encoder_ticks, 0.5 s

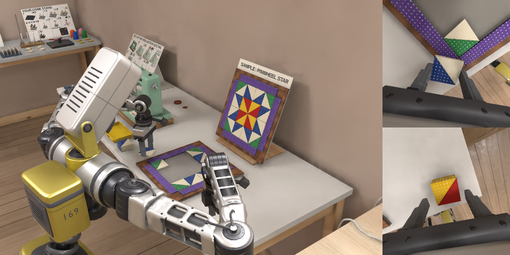R joints 81 82 -74 136 -86 96 78, 295 -294 845, 0 -1 -100, -41 -91 1, 74. L joints 99 52 -97 110 -85 88 -9, 419 216 844, 0 0 -100, -91 -41 0, 55. Torso joints 276. Base. Camera -389 -931 1658, 60 65 -46, 72 -70 -4
2965,2977,1205,3596,1067,3139,2939,74,3176,2645,944,3298,1083,3054,1951,55,276,0,0,2048

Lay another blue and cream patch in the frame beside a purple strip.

2965,2977,1205,3596,1067,3139,2939,74,3125,2424,963,3251,1060,3028,1734,49,276,0,0,2048
